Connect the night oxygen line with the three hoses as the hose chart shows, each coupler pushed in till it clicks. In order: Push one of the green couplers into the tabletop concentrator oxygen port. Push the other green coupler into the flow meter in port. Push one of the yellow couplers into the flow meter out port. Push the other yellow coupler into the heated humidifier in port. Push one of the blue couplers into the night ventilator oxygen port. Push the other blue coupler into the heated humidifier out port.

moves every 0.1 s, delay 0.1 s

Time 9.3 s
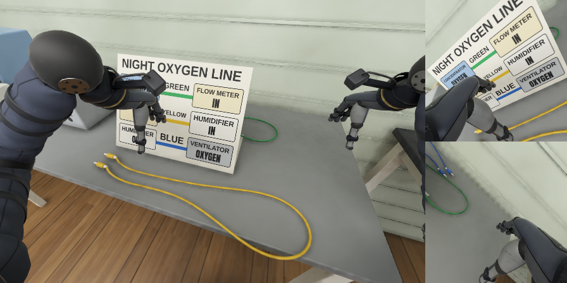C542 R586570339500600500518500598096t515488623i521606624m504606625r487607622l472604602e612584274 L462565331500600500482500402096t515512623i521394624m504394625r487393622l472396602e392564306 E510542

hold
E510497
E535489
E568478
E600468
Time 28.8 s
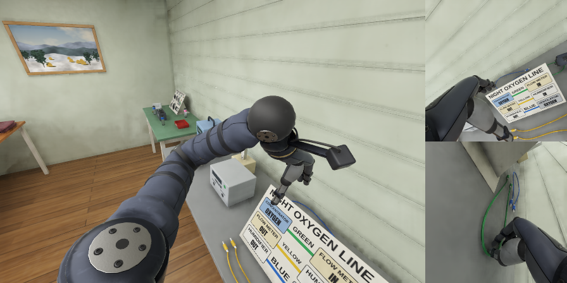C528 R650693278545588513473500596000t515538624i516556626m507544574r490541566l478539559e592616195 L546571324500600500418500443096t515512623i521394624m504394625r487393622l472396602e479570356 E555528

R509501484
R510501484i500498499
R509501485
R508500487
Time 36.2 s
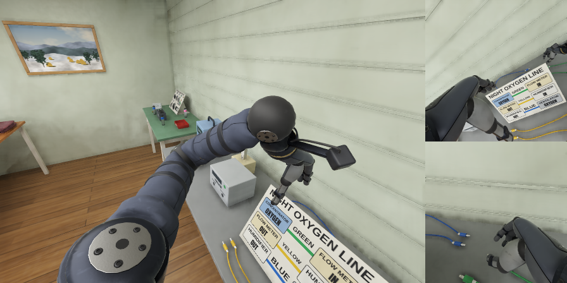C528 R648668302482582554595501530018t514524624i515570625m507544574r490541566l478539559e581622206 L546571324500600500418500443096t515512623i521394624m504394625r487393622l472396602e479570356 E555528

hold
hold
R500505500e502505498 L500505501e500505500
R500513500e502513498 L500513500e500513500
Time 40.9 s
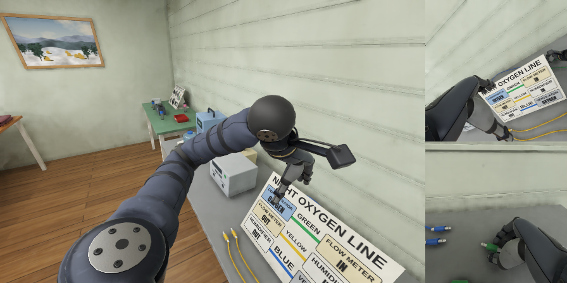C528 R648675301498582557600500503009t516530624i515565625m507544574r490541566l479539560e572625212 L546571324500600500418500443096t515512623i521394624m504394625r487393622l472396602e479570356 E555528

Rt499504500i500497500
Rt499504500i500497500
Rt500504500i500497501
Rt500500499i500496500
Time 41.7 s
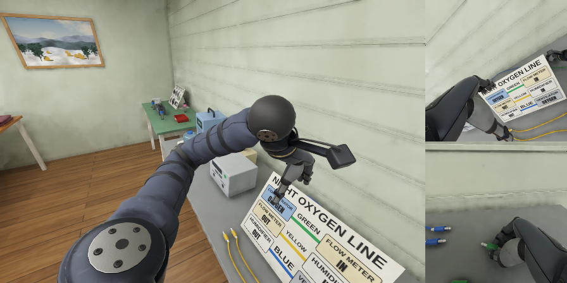C528 R649675301498582557600500503000t515536624i516559625m507544572r490541564l479539558e572625212 L546571324500600500418500443096t515512623i521394624m504394625r487393622l472396602e479570356 E555528

Ri508463477m500500497r500500497l501500497
Rt506540477m500500497r500500497
Rm500500497r500500497l500500498
Rt504533483i506469483m500500497r500500497l500500498
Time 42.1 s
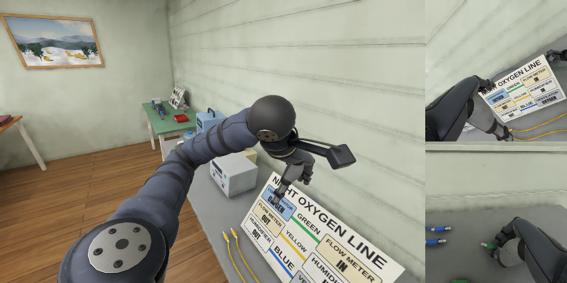C528 R649675301498582557600500503000t515537624i516559625m507544569r490540561l480539555e572625212 L546571324500600500418500443096t515512623i521394624m504394625r487393622l472396602e479570356 E555528

Rt503526489i504476489m500500497l500500498
Rt503523491i504479491m500500497r500501497l500501498
Rt502521492i503481492m500500497l500501498
Rm500500497
R500500500t504528487i505475488m500501498r499501499l500501499
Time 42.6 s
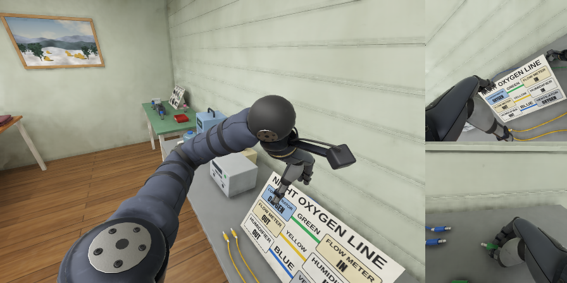C528 R649675301498582557600500503000t515536624i516559625m507544565r491541557l479540552e572625212 L546571324500600500418500443096t515512623i521394624m504394625r487393622l472396602e479570356 E555528

R500498500t504532484i505471485
R500494500t505534483i506469484r499502499l500501500
R501488498t503526489i504476489m500501499l500501499
R501483497t503519493i503483493
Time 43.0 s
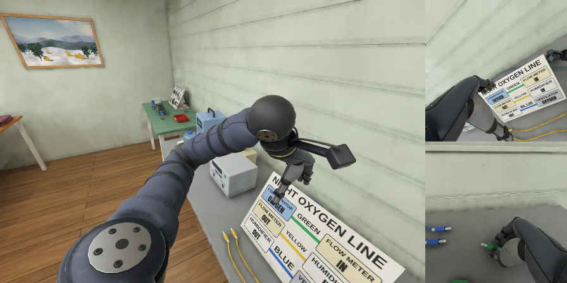C528 R648674301498582557600501503000t515537624i516559625m507545563r490542556l478541551e572625212 L546571324500600500418500443096t515512623i521394624m504394625r487393622l472396602e479570356 E555528

R500479495e505502489
R500476493e510501484
R500475492t504522491i503480492m500499501e512500482
R499477493e511499484
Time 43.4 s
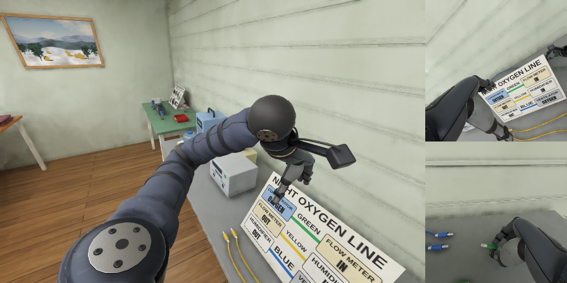C528 R649665299498582557600500503001t514537624i516559625m507546562r490543556l478542550e574626207 L546571324500600500418500443096t515512623i521394624m504394625r487393622l472396602e479570356 E555528

R499486496l500500501
Rt504519492i502482492
Ri502482493
hold
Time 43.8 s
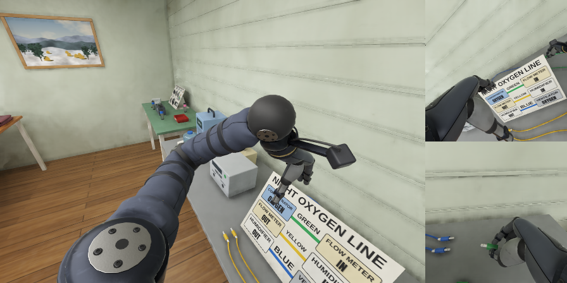C528 R648659297498582557600500503000t515537624i517559625m507545563r490543556l478542551e577626203 L546571324500600500418500443096t515512623i521394624m504394625r487393622l472396602e479570356 E555528

Ri503483493
hold
hold
R500496500e501496499 L500496500e500496500
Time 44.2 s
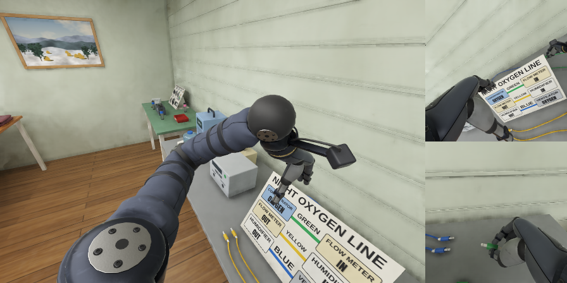C528 R648659297498582557600500503000t515537624i517559625m507545563r490543556l478542551e577626203 L546571324500600500418500443096t515512623i521394624m504394625r487393622l472396602e479570356 E555528

R500490500e501490499 L500490500e500490500
R500483500e500483500 L500484500e500484500
R499479499e500480500 L499479499e500480500
R499474499e500479500 L499474499e502477500
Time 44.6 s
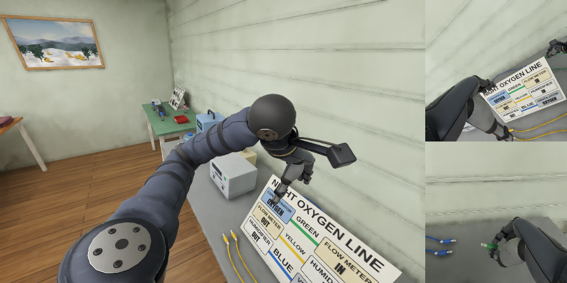C528 R648659297498582557600500503000t515537624i517559625m507545563r490543556l478542551e577627203 L546571324500600500418500443096t515512623i521394624m504394625r487393622l472396602e479571356 E555528

R500475500e501479500 L500475500e502477500
R500478501e501479500 L500478500e501479500
R500481500t504518493i502482493e500480500 L500480500e500480500
R500480500e500480500 L500480500e500480500
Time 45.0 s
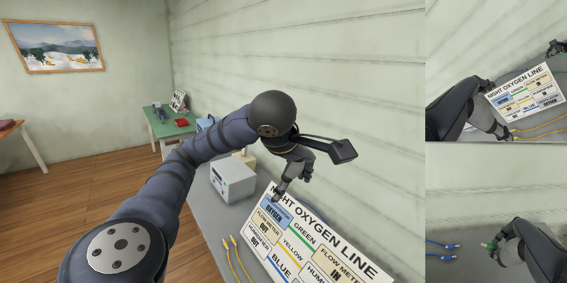C528 R648657297498582557600500503000t515537624i517559625m507545563r490543556l478542551e577626203 L546569324500600500418500443096t515512623i521394624m504394625r487393622l472396602e480569356 E555528

R500479500e500480500 L500480500e500480500
R500480499e500480500 L500481499e499481500
R500479499e500480500 L500480499e500480500
R500480500e500480500 L500480500e500480500
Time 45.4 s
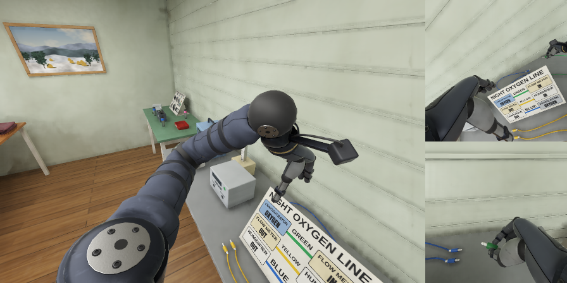C528 R648657297498582557600500503000t517537624i516559625m507545563r490543556l478542551e577627203 L546569324500600500418500443096t515512623i521394624m504394625r487393622l472396602e480570356 E555528

R500481500e500480500 L500481500e499481500
R500481500e500480500 L500480500e500480500
R500480500e500480500 L500480500e500480500
R500480500e500480500 L500480500e500480500
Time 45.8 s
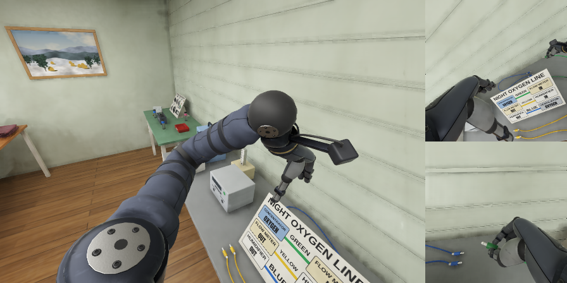C528 R648658297498582557600500503000t517537624i516559625m507545563r490543556l478542551e577627203 L546569324500600500418500443096t515512623i521394624m504394625r487393622l472396602e480570356 E555528

R500483500e499480500 L499484499e498482500
R500489500e499483500 L499489499e496486500
hold
hold
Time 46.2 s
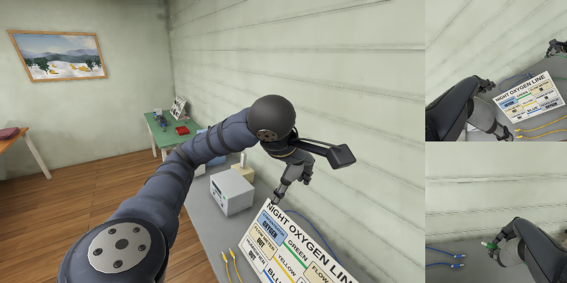C528 R648659297498582557600500503000t517537624i516559625m507545563r490543556l478542551e577626203 L546571324500600500418500443096t515512623i521394624m504394625r487393622l472396602e479570356 E555528

Rt501518493
L501499501
hold
hold
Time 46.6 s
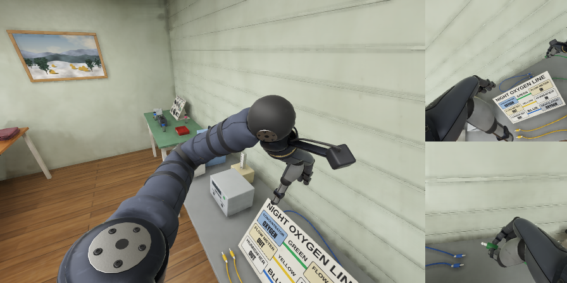C528 R648659297498582557600500503000t517537624i516560625m507545563r490543556l478542551e577626203 L546571324500600500418500443096t515512623i521394624m504394625r487393622l472396602e479570356 E555528

R502488495501501500500e505499492
R505477489503503499500e511497483
R508466484505505499500e513496478 L500499499
R509460480506505500500
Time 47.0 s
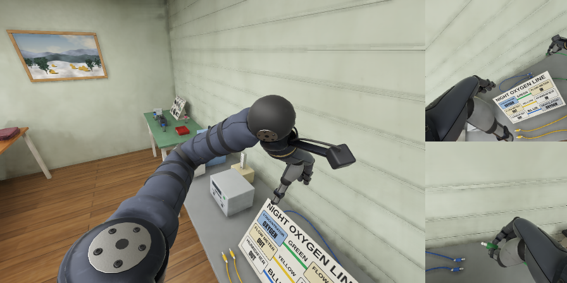C528 R650653294501580560600499500000t517537624i516560625m507545563r490543556l478542551e579625199 L546571324500600500418500443096t515512623i521394624m504394625r487393622l472396602e479570356 E555528

R510456479506505500500t501520492i504479491
R509456479506506499500t502524490i505475489
R508456480506506499500t502528487i505471485
R507457481506506500500t503532484i506468482e508496491
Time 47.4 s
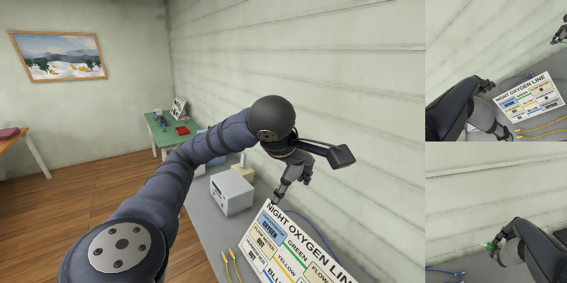C528 R654633285507574567600499491000t516537624i516559625m507545563r490543556l478542551e582625193 L546571324500600500418500443096t515512623i521394624m504394625r487393622l472396602e479570356 E555528

R507457483506506500500t504535481i507465479
R507457484506506499500t506539478i507463477
R506457485506506499500t507536481i506467481
R505457485506506499500t507529486i505473486m500501499l500500499
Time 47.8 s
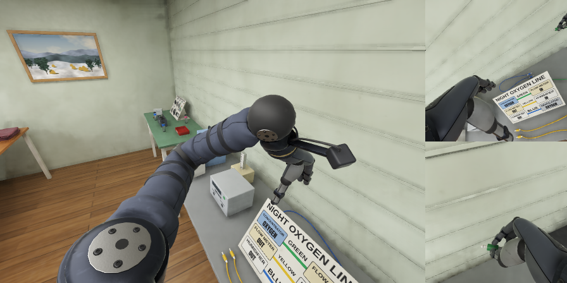C528 R657614278514568572598499481000t513538624i517557624m507545563r490543556l478542551e585623190 L546571324500600500418500443096t515512623i521394624m504394625r487393622l472396602e479570356 E555528

R504457486507505498500t507522491i503480491r500501499l500501499e508493499
R503456486508505497500t507518493i502484493
R502455486508505497500l501500500
R501455486508504497500r500499500
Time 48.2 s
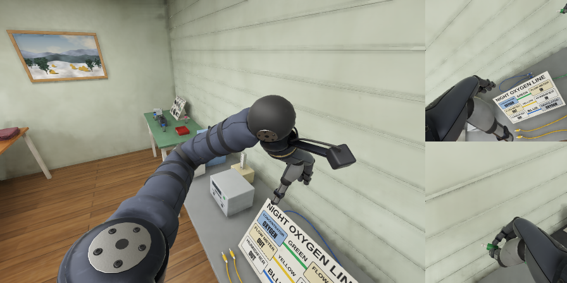C528 R659595272523559578596499473000t515537624i516558624m507546562r490544555l477543550e588620190 L546571324500600500418500443096t515512623i521394624m504394625r487393622l472396602e479570356 E555528

R501455486508504497500e510491503
R501455486508504497500
R501454486509504497500t501518493m500499501
R500454487509504497500
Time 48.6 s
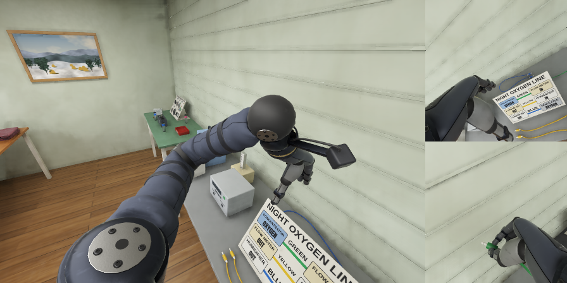C528 R660577267529549582595498468000t517537624i516559624m507546562r490543555l478542550e592616192 L546571324500600500418500443096t515512623i521394624m504394625r487393622l472396602e479570356 E555528

R500453487508505497500e512484508
R499452488508505496500
R499453488508505496500
R499455488508504497500
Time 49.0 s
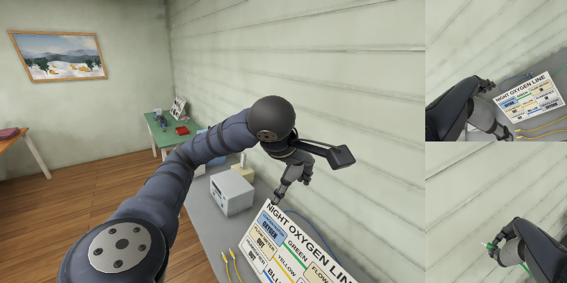C528 R660554260538535586592498460000t516537624i516559624m507545563r490543555l478542550e597610196 L546571324500600500418500443096t515512623i521394624m504394625r487393622l472396602e479570356 E555528

R499456488509504497500
R499457487509505496500e512480508
R498456487508505496500
R498455487508504497500
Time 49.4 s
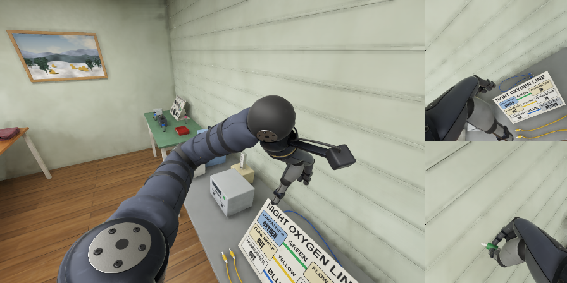C528 R660533255546522586589498454000t516537624i516559624m507545563r490543555l478542550e602602201 L546571324500600500418500443096t515512623i521394624m504394625r487393622l472396602e479570356 E555528

R498453488508504496500
R497453489508504496500
R497454490507504495500e510471508
R497455489507505495500
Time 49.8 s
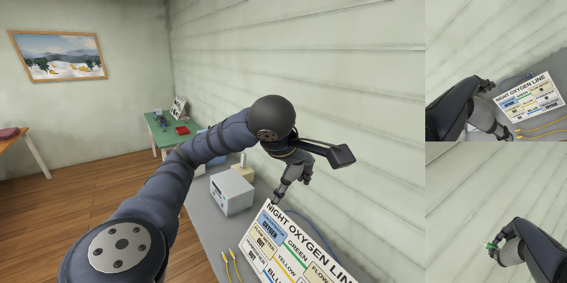C528 R659515250551510586586499449000t516537624i516559624m507545563r490543555l478542550e607590206 L546571324500600500418500443096t515512623i521394624m504394625r487393622l472396602e479570356 E555528

R496455488507505495500
R494454489507504495500
R492453490507504494500e505469505
R491453490507504494500
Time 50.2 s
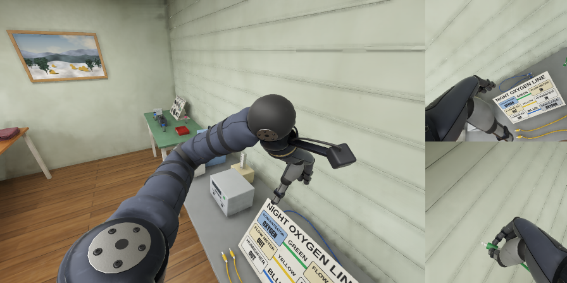C528 R657492245557496582582498443000t516537624i516558624m507545563r490543555l478542550e610577210 L546571324500600500418500443096t515512623i521394624m504394625r487393622l472396602e479570356 E555528

R492454489507505494500
R493455490507504495500
R493455491507504495500e501467504
R492455490507505495500
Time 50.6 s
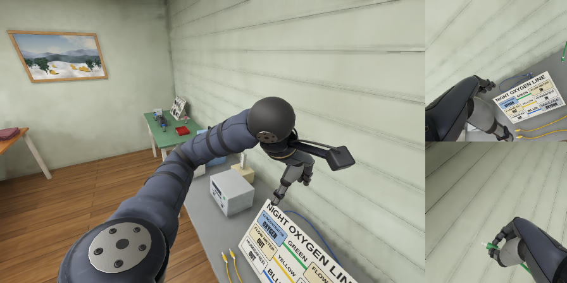C528 R655475241561485578578498438000t516537624i516558624m507545563r490543555l478542550e611563212 L546572324500600500418500443096t515512623i521394624m504394625r487393622l472396602e479570356 E555528

R492455489507505494500
R492454489507504494500e498467497
R491455489507504494500
R491456489507504495500t501520492i503480492
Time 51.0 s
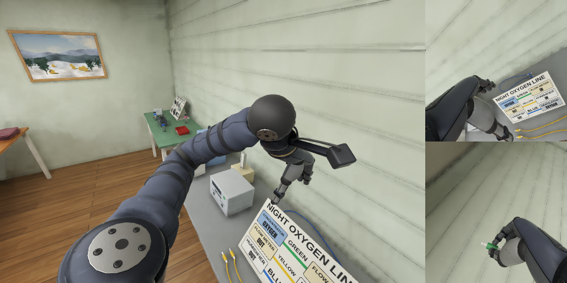C528 R651453236564472571574498433000t516537624i516558624m507545563r490543555l478542550e611548213 L546571324500600500418500443096t515512623i521394624m504394625r487393622l472396602e479570356 E555528

R492464492506503496500t501519492i503481492
R493473495504502497500t502520492e496480499
R496486498502502498500t502519493
R499496498501501499500t502517494i503482493
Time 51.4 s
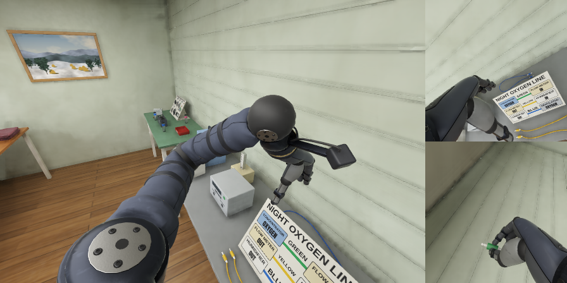C528 R648437233565462566571500429000t515538624i516558625m507545563r490543555l478542550e608536213 L546571324500600500418500443096t515512623i521394624m504394625r487393622l472396602e479570356 E555528

hold
Rt502518493
hold
hold
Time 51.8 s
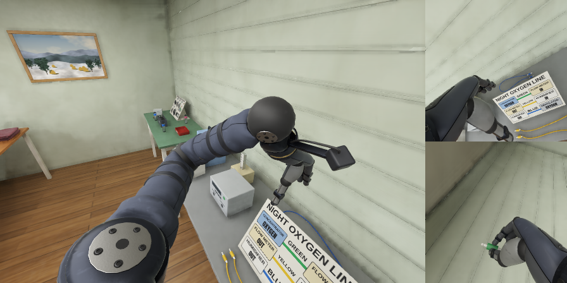C528 R648437232566461565570500429000t515537624i516558625m507545563r490543555l478542550e608536213 L546572324500600500418500443096t515512623i521394624m504394625r487393622l472396602e478570356 E555528

R499499500
hold
hold
hold
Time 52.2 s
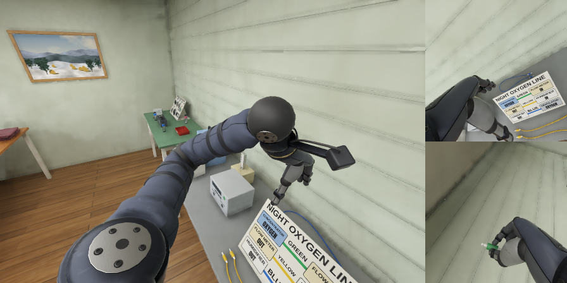C528 R648436232566461565570500429000t515537624i516558625m507545563r490543555l478542550e608536213 L546571324500600500418500443096t515512623i521394624m504394625r487393622l472396602e479570356 E555528

hold
hold
hold
hold
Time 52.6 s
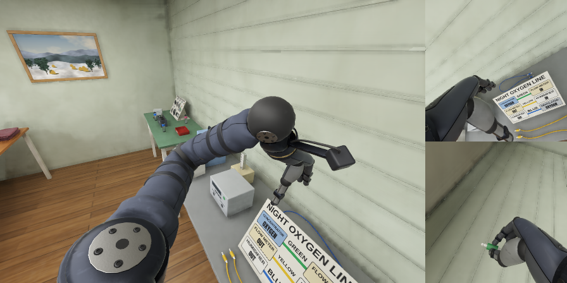C528 R648437232566461565570500429000t515537624i516558625m507545563r490543555l478542550e608536213 L546571324500600500418500443096t515512623i521394624m504394625r487393622l472396602e478570356 E555528

hold
hold
hold
hold
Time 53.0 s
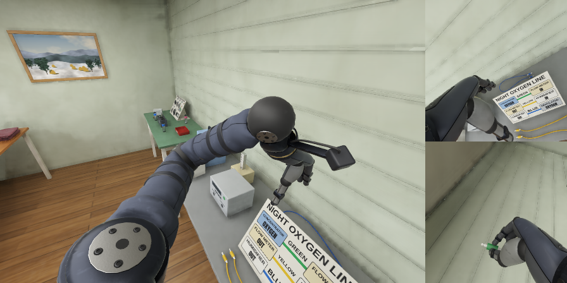C528 R648437232566461565570500429000t515537624i516558625m507545563r490543555l478542550e608536213 L546571324500600500418500443096t515512623i521394624m504394625r487393622l472396602e479570356 E555528

hold
hold
hold
Rt503518493i503483493
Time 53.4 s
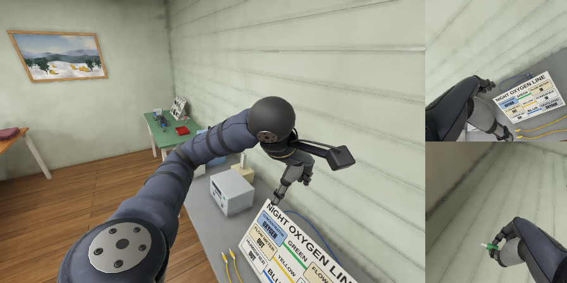C528 R648437232566461565570500429000t515537624i516558625m507545563r490543555l478542550e608536213 L546571324500600500418500443096t515512623i521394624m504394625r487393622l472396602e479570356 E555528

hold
hold
hold
hold
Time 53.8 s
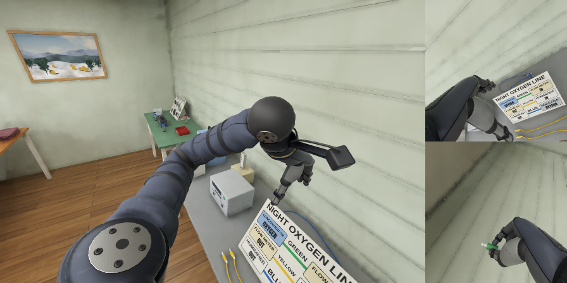C528 R648437232566461565570500429000t515537624i516558625m507545563r490543555l478542550e608536213 L546571324500600500418500443096t515512623i521394624m504394625r487393622l472396602e479570356 E555528

hold
hold
hold
hold
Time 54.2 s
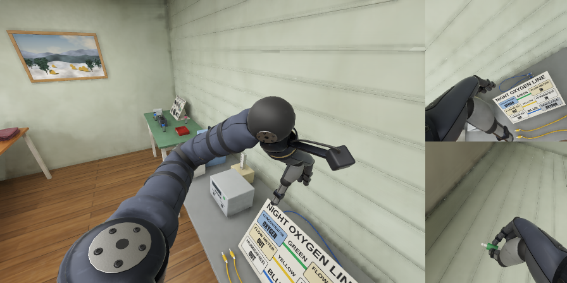C528 R648437232566461565570500429000t515537624i516558625m507545563r490543555l478542550e608536213 L546571324500600500418500443096t515512623i521394624m504394625r487393622l472396602e479570356 E555528

hold
hold
hold
hold
